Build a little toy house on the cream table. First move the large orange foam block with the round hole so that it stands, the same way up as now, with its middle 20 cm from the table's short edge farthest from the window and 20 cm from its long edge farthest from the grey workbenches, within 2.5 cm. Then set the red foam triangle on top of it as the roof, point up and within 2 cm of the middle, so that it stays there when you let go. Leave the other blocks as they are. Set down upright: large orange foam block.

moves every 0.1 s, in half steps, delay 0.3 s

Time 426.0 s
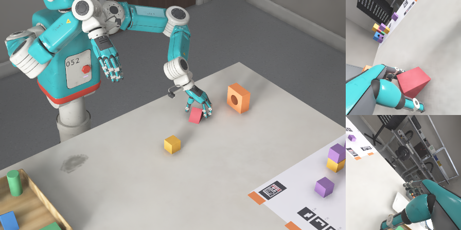C539 R466702543510599490550486415063t510492581i514569582m503570583r492570580l481569568e411702561 L523785610499600500407499537060t510505582i514436584m502433583r492433580l481433569e504736670

Ll501510503
Lt500490500m500511500r500511500
Lt500491499i500507499m500512499r500511500l500508501
Lt500491500i500504500m500506500r500505500l500507501
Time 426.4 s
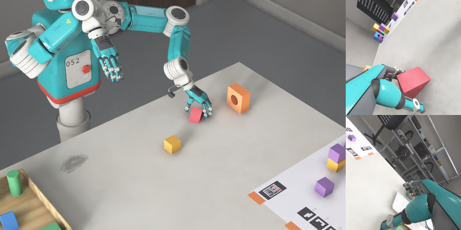C539 R466702543510599490550486415063t510492581i514569582m503570583r492570580l481569568e411702561 L523785610499600500407499537050t510499583i514441584m502439583r492438581l482438571e504736670

Lt500495500i500505500m500506500r500505500
Lt500501500i500505500m500500499r500504500l500504500
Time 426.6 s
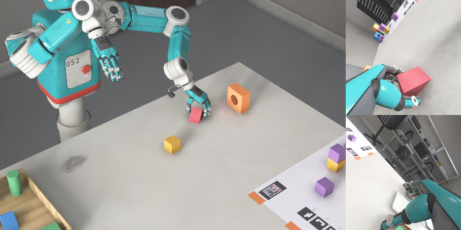C539 R466702543510599490550486415063t510492581i514569582m503570583r492570580l481569568e411702561 L523785610499600500407499537039t510494582i514445583m502445583r492445581l482443572e504736670

Lt500493499i500504500m500503499r500506499l500505500
Lt501483497i500507499m500504499r500504500
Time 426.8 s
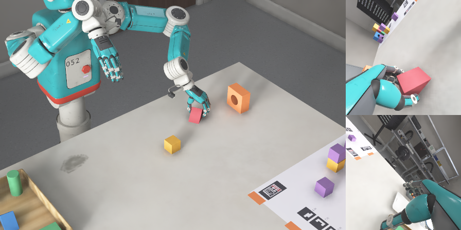C539 R466702543510599490550486415063t510492581i514569582m503570583r492570580l481569568e411702561 L523785610499600500407499537032t510491582i514448583m502449583r492449581l482448572e504736670

Lt502474493i500509498m500506499r500503499
L500484503t501476494
